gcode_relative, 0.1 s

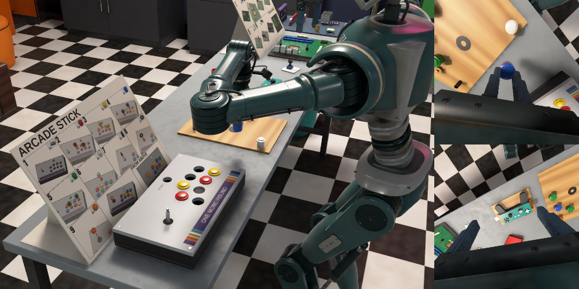R 353 -222 1147, 0 0 -100, 0 100 0, 110. L 357 185 965, 0 -1 -100, -67 74 -1, 23. Base. Camera -300 1214 1629, 49 -69 -53, -81 -58 1

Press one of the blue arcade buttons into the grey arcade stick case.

T2 G91 G1 X-1.6 Y22.5 Z-0.2 A0.0 B0.0 C0.0 S0.0
